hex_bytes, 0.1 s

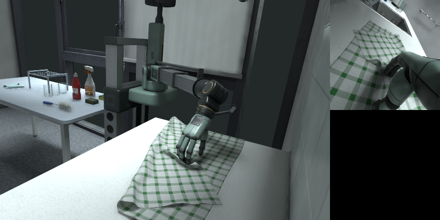R 123 367 660, -1 100 -2, -66 -2 -75, 68, tips 15 5 124, 21 88 125, 4 88 125, -13 83 122. Camera 1292, 2 30 95, 100 -7 0

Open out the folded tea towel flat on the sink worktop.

80481380180080080034E8008008008008008008068117FF800810800
